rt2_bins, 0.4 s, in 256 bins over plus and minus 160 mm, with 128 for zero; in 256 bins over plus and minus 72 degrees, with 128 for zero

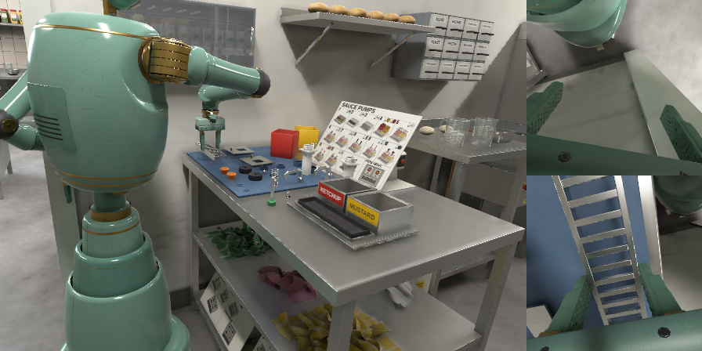R 439 -51 911, 1 1 -100, -87 49 0, 53. L 70 263 711, 1 2 -100, -53 85 1, 110. Base. Camera -650 -974 1271, 81 49 -32, 53 -84 5

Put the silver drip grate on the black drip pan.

0 114 54 142 128 128 128 155 128 128 128 128 128 128 0 128 128 128
